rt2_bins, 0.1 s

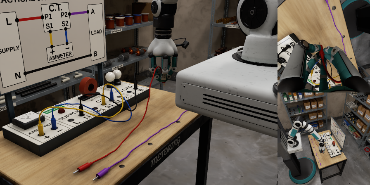R 452 -140 933, -1 2 -100, -22 98 2, 10, tips 0 -25 143, 9 -4 145, 5 5 142, -4 4 144, -7 -5 146. Base. Camera -137 677 1267, 61 -71 -36, -76 -65 -1

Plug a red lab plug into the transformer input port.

0 139 143 138 136 130 137 228 128 128 128 128 128 128 128 128 128 128 128 128 128 128 128 128 128 128
